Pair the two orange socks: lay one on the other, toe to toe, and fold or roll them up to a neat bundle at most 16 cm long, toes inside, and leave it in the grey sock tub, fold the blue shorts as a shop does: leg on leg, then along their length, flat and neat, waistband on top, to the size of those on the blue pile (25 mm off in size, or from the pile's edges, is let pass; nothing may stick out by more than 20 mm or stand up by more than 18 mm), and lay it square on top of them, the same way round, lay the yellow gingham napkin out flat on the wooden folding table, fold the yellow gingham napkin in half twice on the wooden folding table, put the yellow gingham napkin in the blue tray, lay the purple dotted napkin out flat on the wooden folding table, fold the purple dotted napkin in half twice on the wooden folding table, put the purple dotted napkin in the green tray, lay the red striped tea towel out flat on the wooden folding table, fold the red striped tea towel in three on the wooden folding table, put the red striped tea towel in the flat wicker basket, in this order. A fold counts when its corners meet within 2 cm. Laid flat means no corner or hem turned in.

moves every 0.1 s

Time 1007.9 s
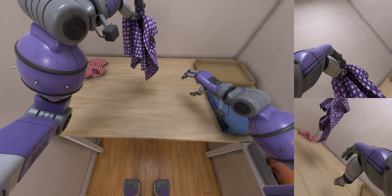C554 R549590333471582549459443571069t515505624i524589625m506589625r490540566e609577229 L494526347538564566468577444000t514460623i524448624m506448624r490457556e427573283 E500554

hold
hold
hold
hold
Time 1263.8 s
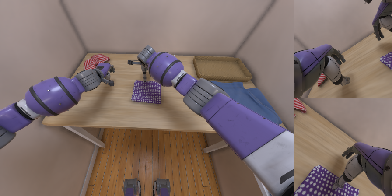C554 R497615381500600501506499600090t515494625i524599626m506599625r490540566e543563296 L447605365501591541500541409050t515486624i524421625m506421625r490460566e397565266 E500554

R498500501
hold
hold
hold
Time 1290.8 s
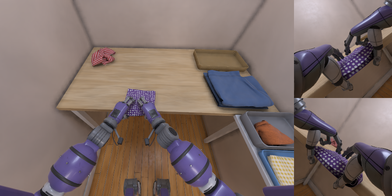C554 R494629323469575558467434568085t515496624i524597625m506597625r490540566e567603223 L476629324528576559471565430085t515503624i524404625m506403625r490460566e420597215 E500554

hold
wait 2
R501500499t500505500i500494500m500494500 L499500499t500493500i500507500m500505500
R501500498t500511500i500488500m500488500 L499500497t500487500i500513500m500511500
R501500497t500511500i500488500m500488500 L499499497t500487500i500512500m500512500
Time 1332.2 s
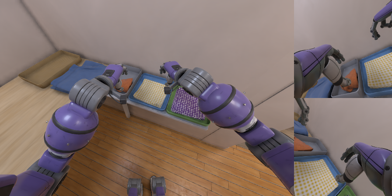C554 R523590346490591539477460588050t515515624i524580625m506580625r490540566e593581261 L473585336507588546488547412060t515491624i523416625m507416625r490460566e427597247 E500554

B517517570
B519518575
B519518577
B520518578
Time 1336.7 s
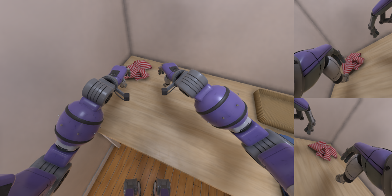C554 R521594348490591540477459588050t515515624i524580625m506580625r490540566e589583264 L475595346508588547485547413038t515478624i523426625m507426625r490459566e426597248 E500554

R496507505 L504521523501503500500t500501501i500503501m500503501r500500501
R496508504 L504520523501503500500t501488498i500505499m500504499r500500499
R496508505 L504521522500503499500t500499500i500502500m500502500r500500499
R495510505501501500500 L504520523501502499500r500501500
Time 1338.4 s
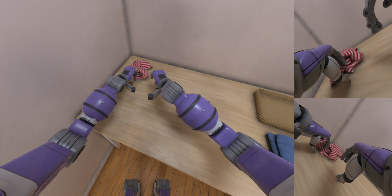C554 R512609356491589544481455587050t515515624i524580625m506580625r490540566e576590263 L479619377513587548477550416035t515478625i523428625m507428625r490460566e435591266 E500554

L500502501506502498500t500502500i500498500m500498500
L500503502512505496500t500503500i500497500m500497500
L499505502514506495500
L500504503512505496500
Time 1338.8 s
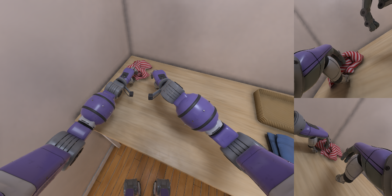C554 R512609356491589544481455587050t515515624i524580625m506580625r490540566e576590263 L479620379521577560475564427040t515480625i523426625m507426625r490460566e434592264 E500554

L501503504507503498500
L501501505
R500500500 L502501506
L503501506
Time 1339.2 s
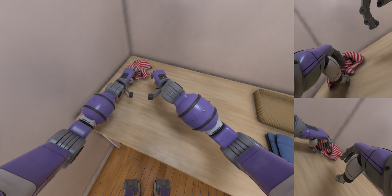C554 R512609356491589544481455587050t515515624i524580625m506580625r490540566e576590263 L480621381522574563474567430039t515480624i523426625m507425625r490460566e434591266 E500554

L503501505t500502500
L502501505
L502501505
L502501505t500503500
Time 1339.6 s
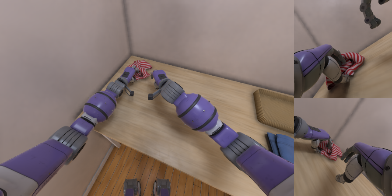C554 R512609356491589544481455587050t515515624i524580625m506580625r490540566e576590263 L481621383522575563474567430039t515479624i523426625m507425625r490460566e436590268 E500554

L502501504
hold
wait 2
L500499500t500503501
L500497500
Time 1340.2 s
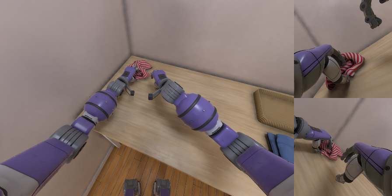C554 R512609356491589544481455587050t515515624i524580625m506580625r490540566e576590263 L481620384522575563474567430041t515481624i523426625m507425625r490460566e436590269 E500554

L500495500
L501494500t500501500
L501494500t500498500
L501495500
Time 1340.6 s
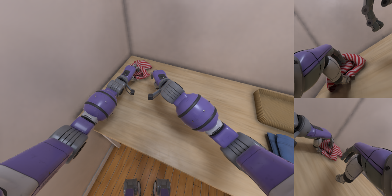C554 R512609356491589544481455587050t515515624i524580625m506580625r490540566e576590263 L482618384522575563474567430042t515483625i523426625m507425625r490460566e436590269 E500554

L502496501
L503497502
L503498502
L504499502
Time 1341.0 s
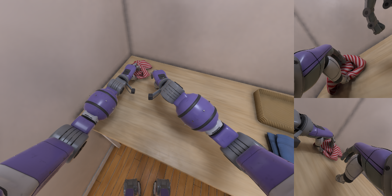C554 R512609356491589544481455587050t515515624i524580625m506580625r490540566e576590263 L483617384522575563474567430041t515481625i523426625m507425625r490460566e436590269 E500554

L504499502
L503498502
hold
L501500501
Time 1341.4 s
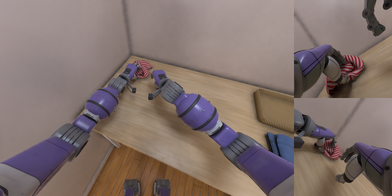C554 R512609356491589544481455587050t515515624i524580625m506580625r490540566e576590263 L484616385522575563474567430041t515481625i523426625m507425625r490460566e438590270 E500554

hold
hold
hold
hold
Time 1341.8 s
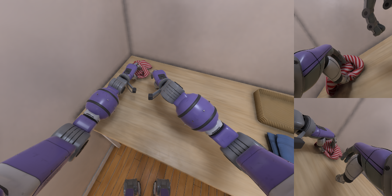C554 R512609356491589544481455587050t515515624i524580625m506580625r490540566e576590263 L484616385522575563474567430041t515481625i523426625m507425625r490460566e438589270 E500554

hold
hold
L501500499498504501500t500494500i500505500m500505500
L503501497496507502500
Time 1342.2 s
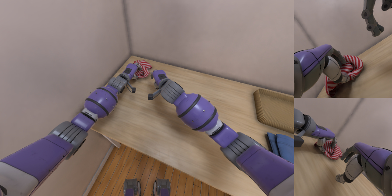C554 R512609356491589544481455587050t515515624i524580625m506580625r490540566e576590263 L484616385524576561471565430035t515478625i524428625m507428625r490460566e436588271 E500554

L503503496495508502500t500494500i500505500m500505500
L503503496494508502500t500494498m500503499
L503502497494508502500t502481495i499509498m499509497r500500497
L503503497494508503500t503473490i499514496m499513495
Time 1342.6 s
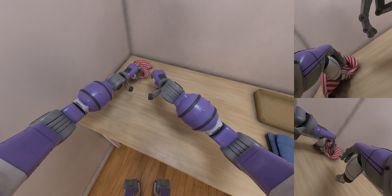C554 R512609356491589544481455587050t515515624i524580625m506580625r490540566e576590263 L486618383528581551461558429012t516463622i523437624m506436623r490460565e427580277 E500554

L502504499492506504500t502481493i499510497m499509497r500500497
L502503501491504505500t498515504i501494502m500494503r500500502
L503503502490504506500t498521507
L504504502490504506500m501493503
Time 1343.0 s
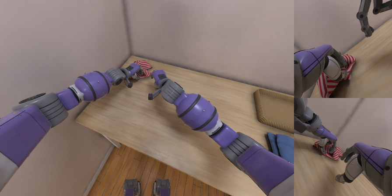C554 R512609356491589544481455587050t515515624i524580625m506580625r490540566e576590263 L487620383524589538452545425020t515469624i524435625m506434625r490460566e424568286 E500554

L503504502490504506500
L503504502491503506500
L500501502494501504500e508474515
hold
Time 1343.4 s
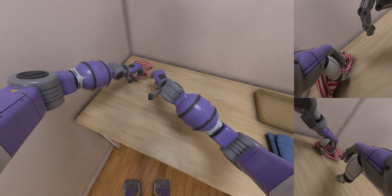C554 R511609356491589544481455587050t515515624i524580625m506580625r490540566e576590263 L487621383519594528447534422024t515473624i524434625m506434625r490460566e428554295 E500554

hold
hold
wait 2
L501500499
hold
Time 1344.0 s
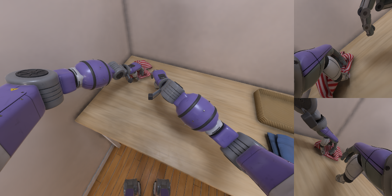C554 R512609356491589544481455587050t515515624i524580625m506580625r490540566e576590263 L488621383519594528447534422024t515473624i524434625m506434625r490460566e428553295 E500554

hold
hold
L503501499499497501500
L504501498499492501500
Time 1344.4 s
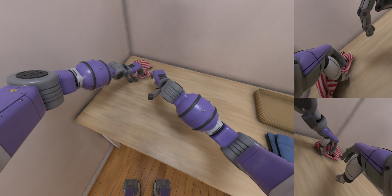C554 R512609356491589544481455587050t515515624i524580625m506580625r490540566e576590263 L488621383518594528448533421024t515473624i524434625m506434625r490460566e428555294 E500554

L503500499500489500500
L502499500500489500500
L504500500499490501500
L504500500499490501500
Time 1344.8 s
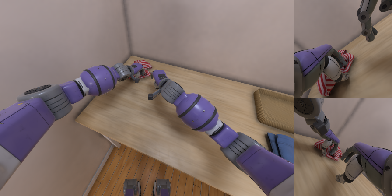C554 R512609356491589544481455587050t515515624i524580625m506580625r490540566e576590263 L490621382513595529461532414024t515473624i524434625m506434625r490460566e429564290 E500554

L504499499500490500500
L504500499499490501500
L503501499498491501500
L502502500496493502500
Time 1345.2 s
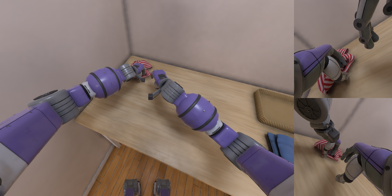C554 R512609356491589544481455587050t515515624i524580625m506580625r490540566e576590263 L491621382508595529474530408024t515473624i524434625m506434625r490460566e433568289 E500554

L502505500493495502500
L501505501493497502500
L501503501495499501500
hold
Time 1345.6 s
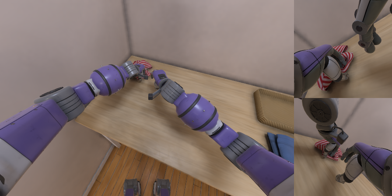C554 R512609356491589544481455587050t515515624i524580625m506580625r490540566e576590263 L491623382505598520478521405025t515473624i524433625m506433625r490460566e437566291 E500554

hold
hold
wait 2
L499500500
L499500501
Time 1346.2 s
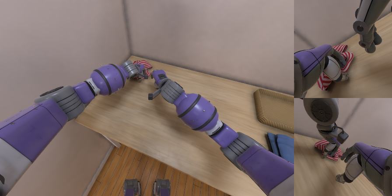C554 R512609356491589544481455587050t515515624i524580625m506580625r490540566e576590263 L491623382505598520478520405025t515473624i524433625m506433625r490460566e437566291 E500554

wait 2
Lm499500500
hold
Lt500495500i500505500m500505500
L500501500
Li500505500m500505500
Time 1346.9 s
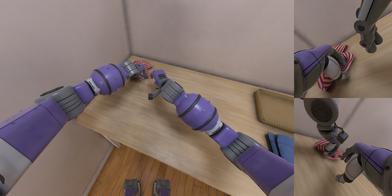C554 R512609356491589544481455587050t515515624i524580625m506580625r490540566e576590263 L491623382505598520478521405018t515469624i524437625m506437625r490460566e437566292 E500554

Lt500496500i500505500m500505500
Lt500496500
Lt500499500i500502500m500501500
Lt500492498i499505499m500504499r500500499
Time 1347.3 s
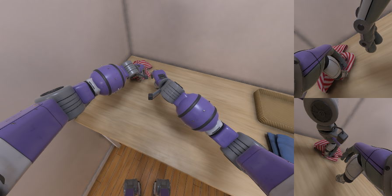C554 R512609356491589544481455587050t515515624i524580625m506580625r490540566e576590263 L491623382505598520478520405009t515466624i524442626m506441625r490460566e437566292 E500554

Lt501487496i499507498m500507497r500500497
Lt501488496i499507498
Lt499505502i501497501m500497501r500500501
hold
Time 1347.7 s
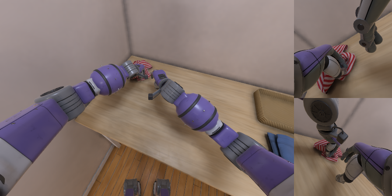C554 R512609356491589544481455587050t515515624i524580625m506580625r490540566e576590263 L491623382505598520478520405000t516457622i523446625m506446623r490460564e437566291 E500554

L500501500
Lr500500501
hold
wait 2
Lt500495500i500506500m500504500
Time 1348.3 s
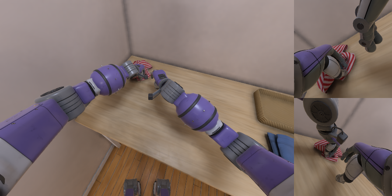C554 R512609356491589544481455587050t515515624i524580625m506580625r490540566e576590263 L491623382505598520478520405006t515463624i524443626m506443625r490460566e437566291 E500554

hold
Lt500495500i499507499m500504500
L500499500t500495500i499506499m500504500
Lt500495500i500505499m500504500
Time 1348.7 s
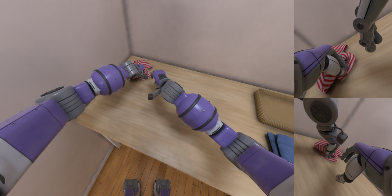C554 R512609356491589544481455587050t515515624i524580625m506580625r490540566e576590263 L491623382505598520477520405000t515459625i524449626m506447625r490460566e437566291 E500554

L499499500t500495500m500505500
Lt501494499m500506500
L500499499t501488497i498506498m500506498r500500499
Lt502480493i496509497m499509495r500500497
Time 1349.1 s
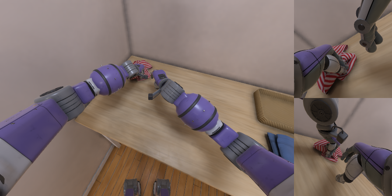C554 R512609356491589544481455587050t515515624i524580625m506580625r490540566e576590263 L491623382505598520478520405000t515458626i525452625m507450627r490460566e437566291 E500554

L500500500t503474490i495511496m498512493
Lr500500497
Li497511495r500500497
Lr500500497
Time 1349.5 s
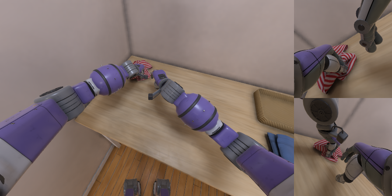C554 R512609356491589544481455587050t515515624i524580625m506580625r490540566e576590263 L491623382505598520478520405000t515456625i524452625m508450626r490459562e437566291 E500554

Lr500500497
Li494509496r500499497
Lr500499497
hold
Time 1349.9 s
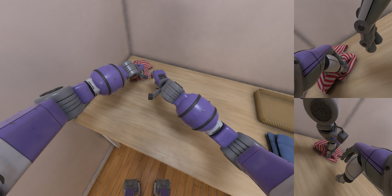C554 R512609356491589544481455587050t515515624i524580625m506580625r490540566e576590263 L491623382505598520478520405000t515455625i525452625m508450626r490459558e437566291 E500554

Lr500499498
Li496511495
Lt502476490r500499499
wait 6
L500499500499500501500
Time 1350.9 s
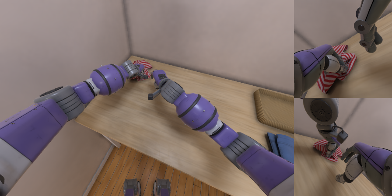C554 R512609356491589544481455587050t515515624i524580625m506580625r490540566e576590263 L491623382505598520478520405000t515455625i524452625m508450626r490457556e437566291 E500554

L500498499497501501500t502484493i498506497m498507495r500500502
L500497499496501501500t501502498i501491501m500494498r500501505
L499497499496501501500t501512499i501483501m500484499r500502508
L500498499496501501500t500520500i500482500m500484500r500501505
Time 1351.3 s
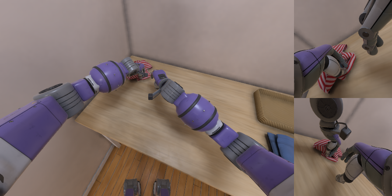C554 R512609356491589544481455587050t515515624i524580625m506580625r490540566e576590263 L491622381503599514476515404007t516462624i525440626m507439625r490459562e437564293 E500554

L499498499496501501500i499487500m499487501r500501505
L499497499496501501500m499494500
L499497499496501501500
hold
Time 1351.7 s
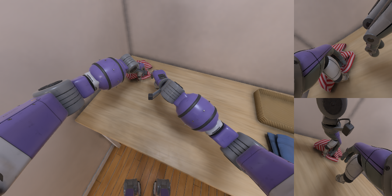C554 R512609356491589544481455587050t515515624i524580625m506580625r490540566e576590263 L490621381502600509474509404030t515475624i524431626m506431625r490460566e438562294 E500554

Lt500501500
L500500500
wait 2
L500502500
L500504500
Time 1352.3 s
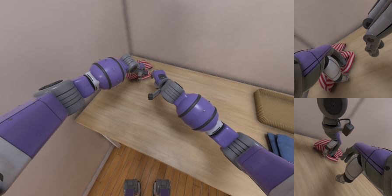C554 R512609356491589544481455587050t515515624i524580625m506580625r490540566e576590263 L490621381502600509474509404030t515476624i524431626m506430625r490460566e438562294 E500554

L500506500499500500500
L500506501
L500506500
L500505500
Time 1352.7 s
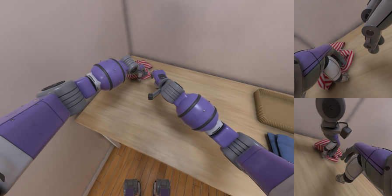C554 R512609356491589544481455587050t515515624i524580625m506580625r490540566e576590263 L490624381502600508474508404030t515476624i524431626m506431625r490460566e439563294 E500554

L500503500
hold
hold
L500502500
L500503500
L500504500
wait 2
Lt500495500i500506500m500505500
